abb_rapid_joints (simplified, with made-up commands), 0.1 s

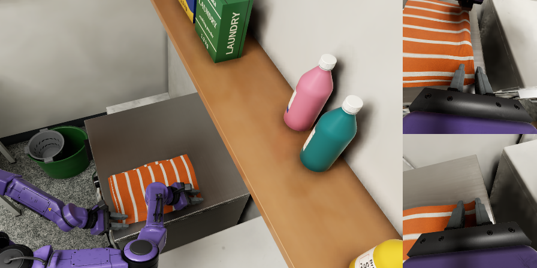R joints 78 64 66 88 3 67 93, 587 -515 27, 55 -57 -62, -72 -69 0, 26. L joints 48 -11 84 77 -158 -55 -109, 376 -304 27, 46 -64 -61, -82 -58 0, 26. Torso joints 829. Camera 56 -666 1235, 55 17 -82, 39 -92 7
T_ROB_R: MoveAbsJ [77.8,63.5,65.9,87.7,3.0,67.1,93.1], v10, fine, tool0;
T_ROB_R: g_MoveTo 26.3;
T_ROB_L: MoveAbsJ [47.6,-11.1,84.3,77.4,-157.9,-55.4,-109.3], v10, fine, tool0;
T_ROB_L: g_MoveTo 26.4;
Set_torso [829.2];

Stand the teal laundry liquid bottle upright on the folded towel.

T_ROB_R: MoveAbsJ [78.1,66.8,65.4,90.0,2.1,66.1,93.4], v150, fine, tool0;
T_ROB_L: MoveAbsJ [46.9,-13.8,83.8,75.7,-158.1,-56.9,-108.3], v150, fine, tool0;
